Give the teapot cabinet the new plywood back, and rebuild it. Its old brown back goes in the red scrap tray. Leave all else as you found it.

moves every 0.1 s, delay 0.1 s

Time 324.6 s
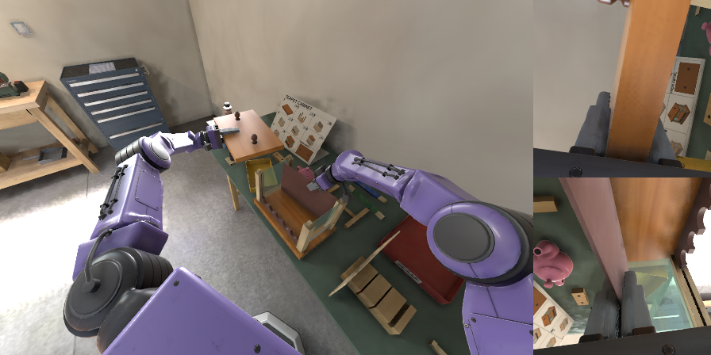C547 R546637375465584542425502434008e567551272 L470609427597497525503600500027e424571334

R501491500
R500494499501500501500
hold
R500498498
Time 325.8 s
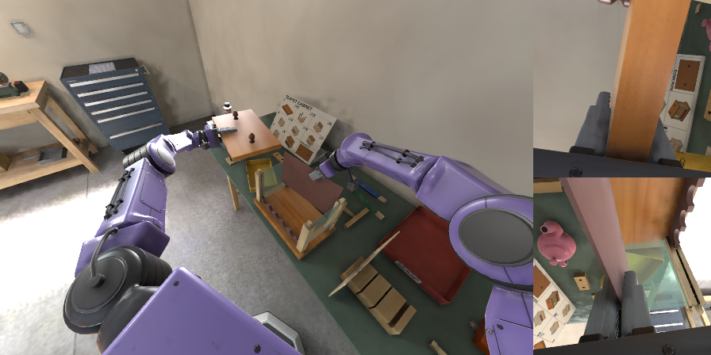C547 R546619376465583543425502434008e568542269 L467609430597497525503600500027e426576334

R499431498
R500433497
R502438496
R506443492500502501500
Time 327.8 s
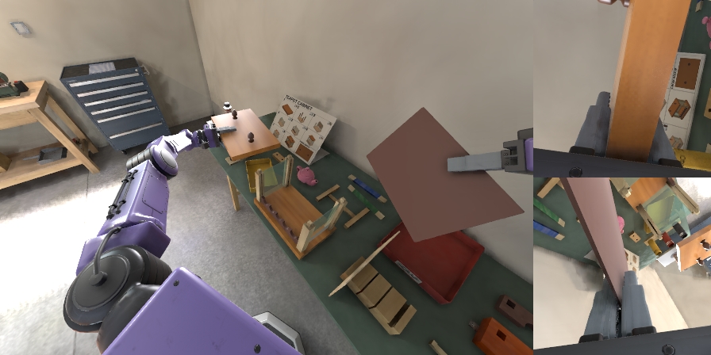C547 R605564323471569566405473487008e594510204 L466609430597497525503600500027e427577334

R556519471502520512500e554564456
R556525475501520511500e541562465
R552531482501520511500e528553474
R549537486501520511500e520544481
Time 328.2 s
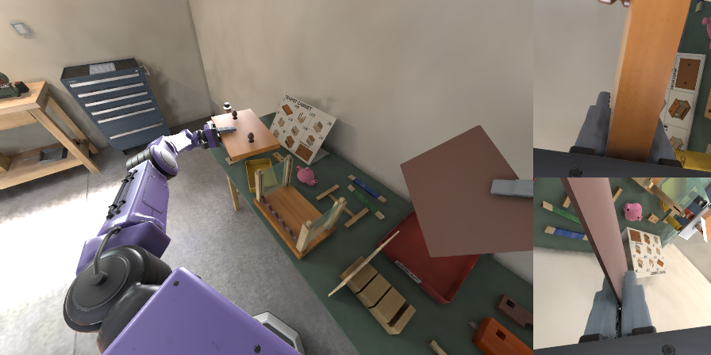C547 R625571312478564574409459509008e613532188 L466609430597497525503600500027e426577335

R547543491501520512500e516541487
R545548495501520511500e516543493
R543553498501520511500e514542497
R542555500501519511500e511532502
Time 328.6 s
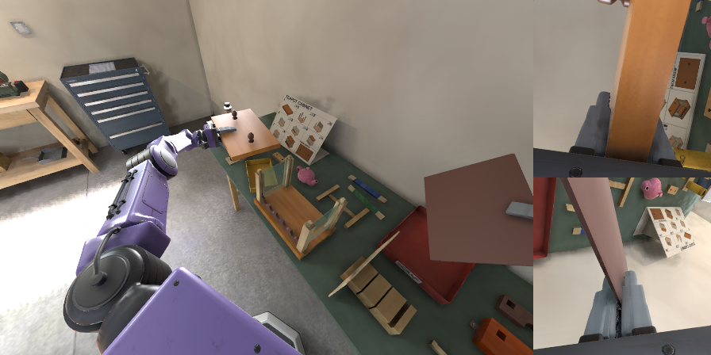C547 R642586306488561578421447529008e621548182 L466609430597497525503600500027e427577335

R538557503501518510500e508519509
R534557506501517509500
R530558510501516508500
R528558513501515508500
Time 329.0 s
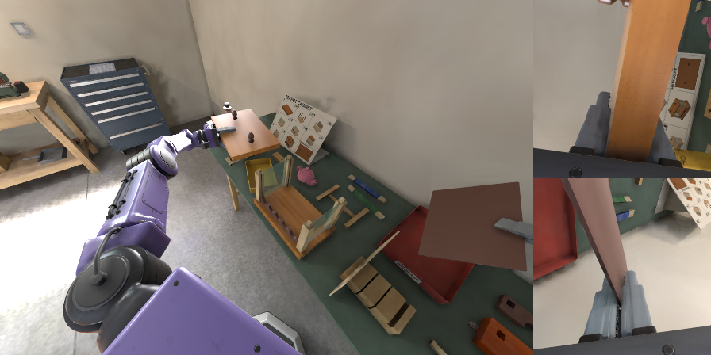C547 R656606307498559581437437544008e623556184 L466609430597497525503600500027e426577335

R526559516501514508500
R523560518501514507500
R520558517501512507500
R517553515501511506500
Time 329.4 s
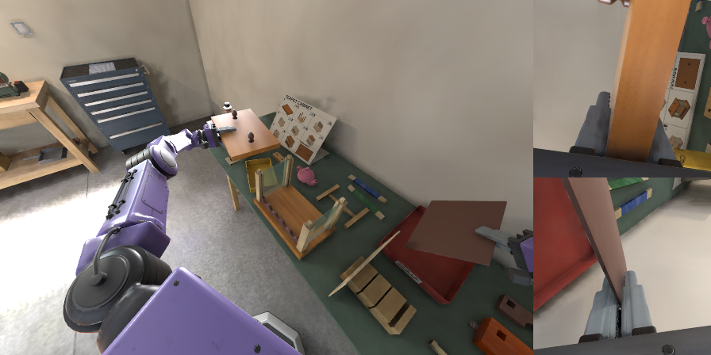C547 R665628312506558581452430553008e627560195 L466609430597497525503600500027e426577335

R514543511500508504500
R510531508500506503500
R505518504
R502508501
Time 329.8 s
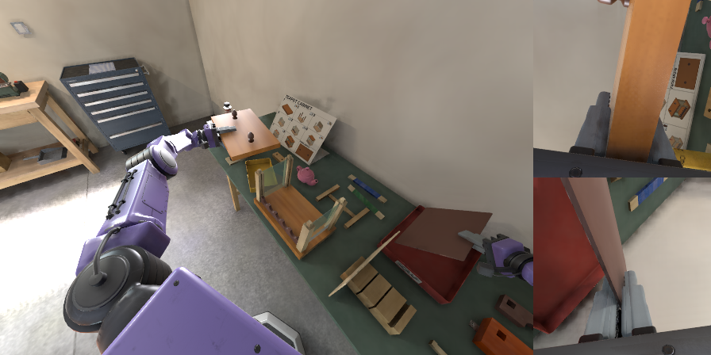C547 R670644316511558580463428558008e628568205 L466609430597497525503600500027e426577334

hold
R500499499501501500500
hold
hold
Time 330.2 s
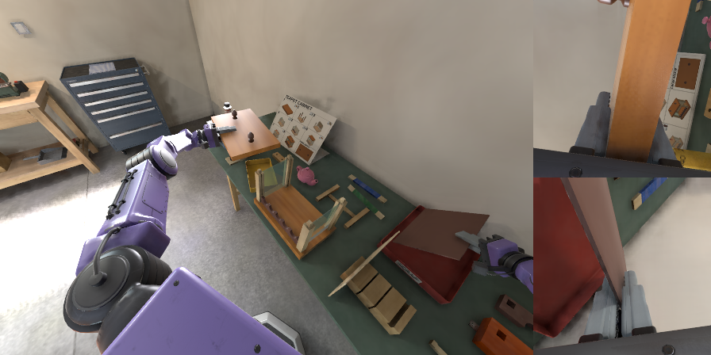C547 R670647317512558580464427558008e628570206 L466609430597497525503600500027e426577335

R501512498501500500500
R501524498502500501500
R501533497503500501500
R501533497
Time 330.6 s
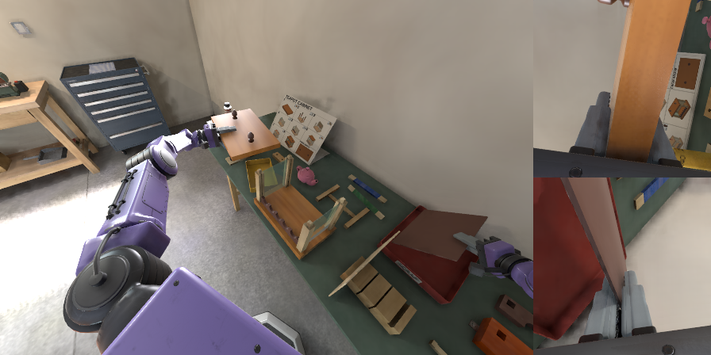C547 R671650317512558581464427558008e628573207 L466609430597497525503600500027e427577335

R501528497502501501500
R501521498501501501540
R500511498501500500540
R500505498500500500540
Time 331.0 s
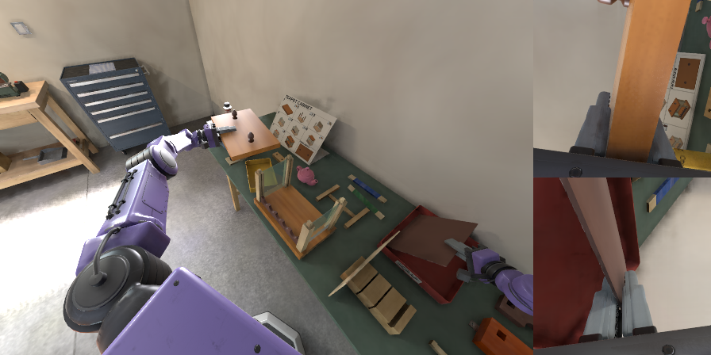C547 R671661316512556582466425556022e627582208 L466609430597497525503600500027e426577335

R500501499500500500540
R500499499500500500532
hold
R500501498
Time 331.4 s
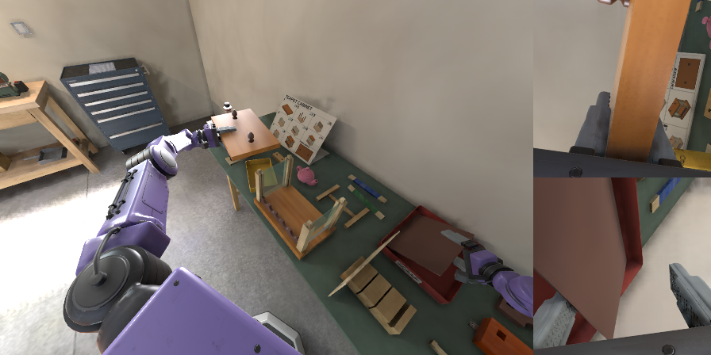C547 R671663316512556582466425556094e627583209 L466609430597497525503600500027e426577335

R502508496499500499500
R503517494497500498500
R504523493496500497500
R505525492496500497500
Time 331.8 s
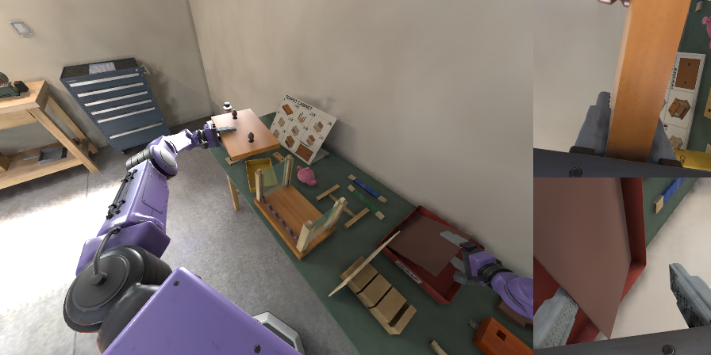C547 R672666315513558581464427558094e627585210 L466609430597497525503600500027e427577335

R505523492496500497500
R504519493497500498500
R503511495
R501505497
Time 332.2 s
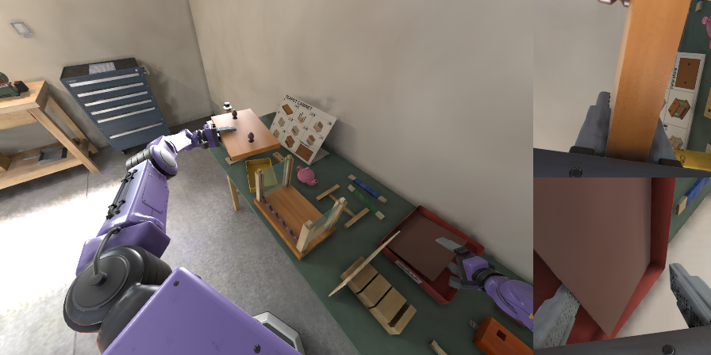C547 R673673313514561578462430561094e626588211 L466609430597497525503600500027e426577335

hold
hold
hold
R503487494
R506477489
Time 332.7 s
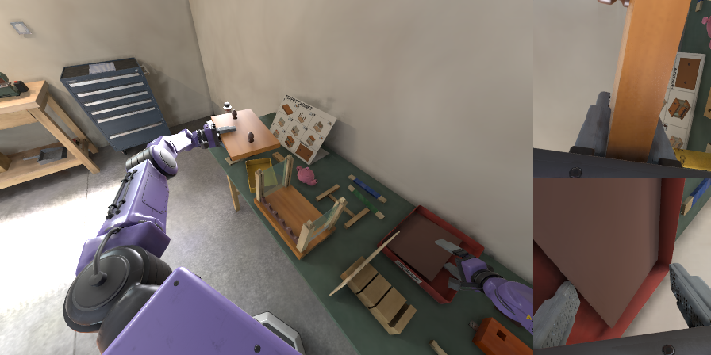C547 R674675312515561578462431561094e626589212 L466609430597497525503600500027e426577335

R507477490e504479491
Re502483501
R501497498e501486509
Re500487510
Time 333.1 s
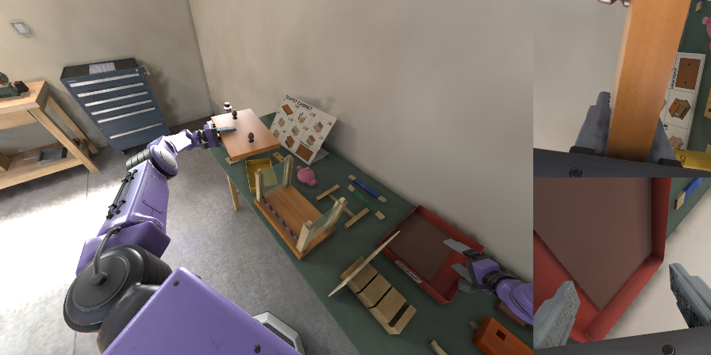C547 R675669310515561578462431561094e628582211 L466609430597497525503600500027e427577335

Re500487512
Re499486512
Re499487513
Re499488515
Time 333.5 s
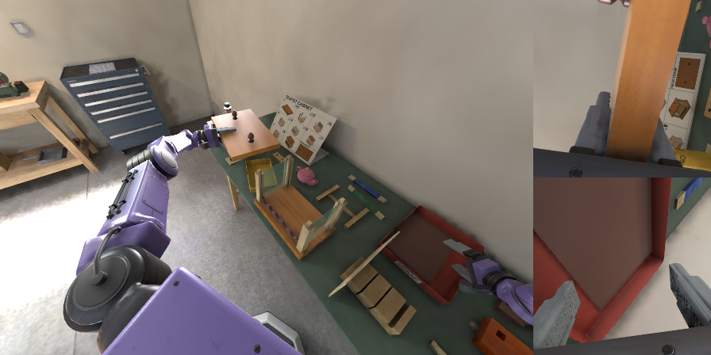C547 R675669310515561578462431561094e627578213 L466609430597497525503600500027e427578334

Re498487516
R499497499499500499460e497485514 Le500501500
R493486495499500499460e499476501
R484473491498500499468
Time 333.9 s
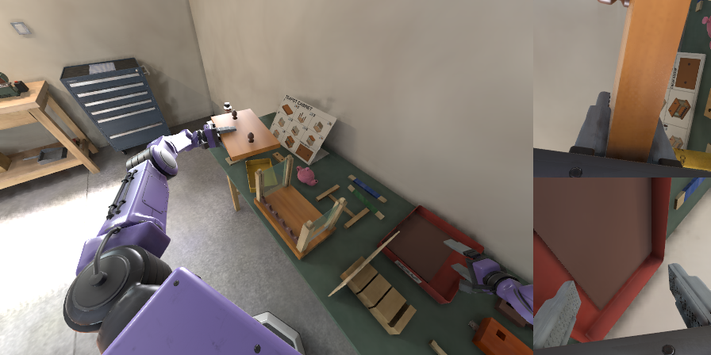C547 R675669310515561578462431561077e627573218 L466609430597497525503600500027e427577335

R471464489497500498500
R459461490495500497500
R451462493493500496500
R448463495492500495500
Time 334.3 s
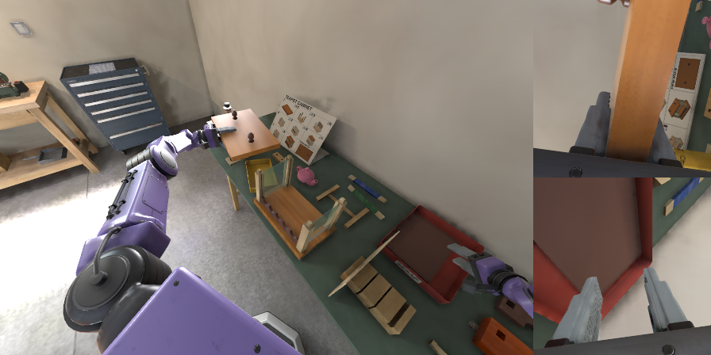C547 R667658307517563576460434564045e627561211 L466609430597497525503600500027e426577335

R447466497492500495500
R446468497491499494500
R445471495490499494500
R445474494488499493500
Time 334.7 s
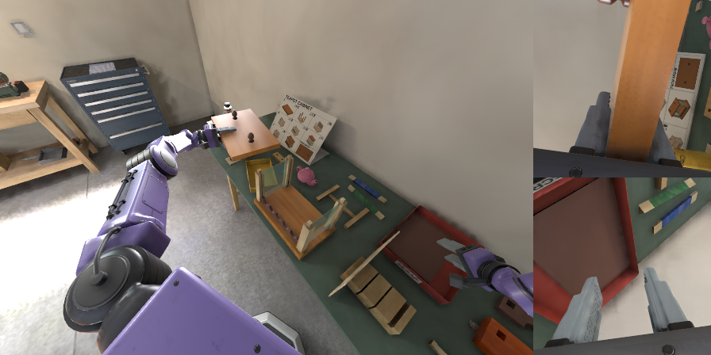C547 R646643305522570568456445571045e623546203 L466609430597497525503600500027e427577335

R443478493487500492500e481462517
R441481494486500491500
R439484494486500490500
R439487494485500490500
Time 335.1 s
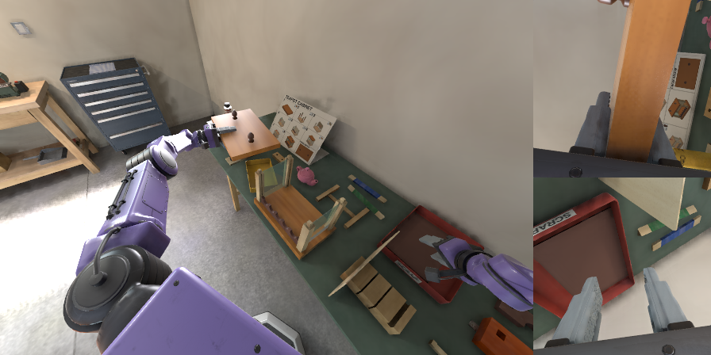C547 R629635302528577558452459578045e618536208 L466609430597497525503600500027e427577335

R438490493484500489500
R439493493483500489500
R443496493484500490500
R449499494485499491500
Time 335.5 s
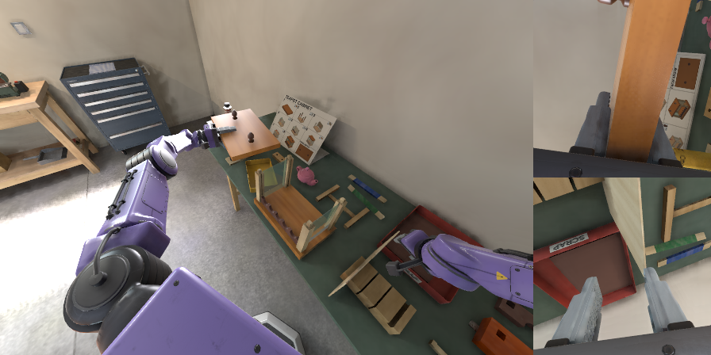C547 R608630300539582542448482584045e604522224 L466609430597497525503600500027e426577335

R460500495488499493500
R472500497491499495500
R485500498
R494499499
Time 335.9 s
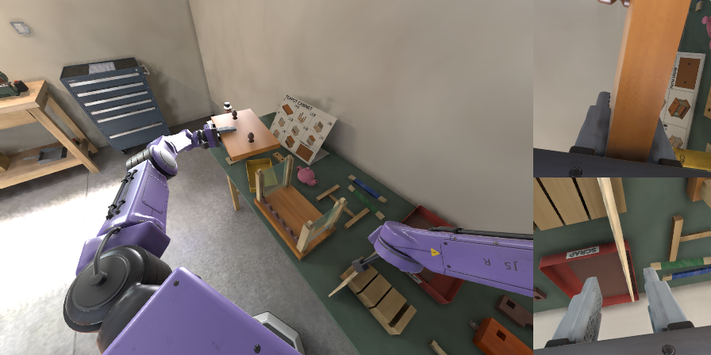C547 R592629298547583529447501585045e591518236 L466609430597497525503600500027e427577334

R499499499500500500500
hold
hold
R500511498
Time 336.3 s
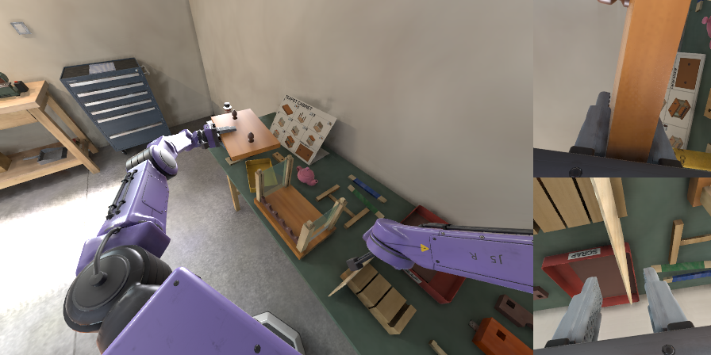C547 R591628299548583527447503585045e589518238 L466609430597497525503600500027e426577335

R499523498
R499533497
R500533498
R500529498
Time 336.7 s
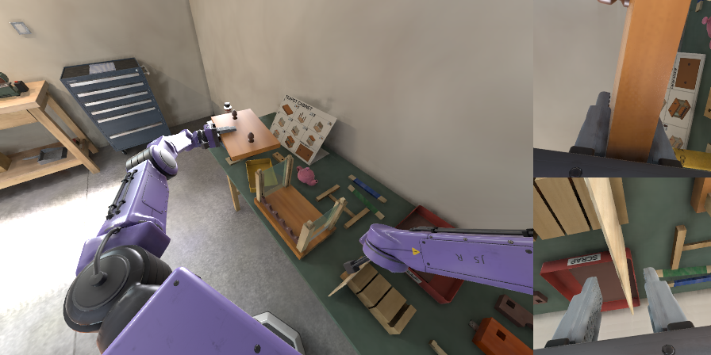C547 R590635298548583527447503585045e589521243 L466609430597497525503600500027e427577335

R500523498
R500513498
R500505498
hold
